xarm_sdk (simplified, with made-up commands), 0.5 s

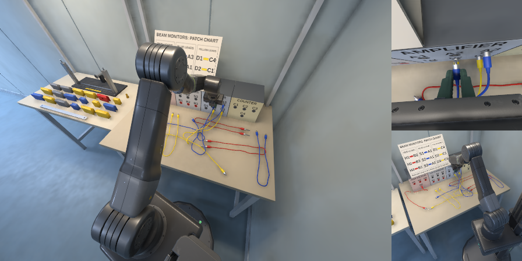R 144 -709 959, 10 -40 -91, -97 -24 0, 12. Base. Head -57 50. Camera -129 -68 1531, 35 -54 -77, -84 -54 0
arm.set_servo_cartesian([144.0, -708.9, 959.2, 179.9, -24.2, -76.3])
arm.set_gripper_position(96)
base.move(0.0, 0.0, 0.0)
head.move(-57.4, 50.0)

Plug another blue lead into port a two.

arm.set_servo_cartesian([145.8, -714.8, 960.4, 179.9, -24.2, -76.2])
arm.set_gripper_position(0)
base.move(0.1, -0.2, 0.0)
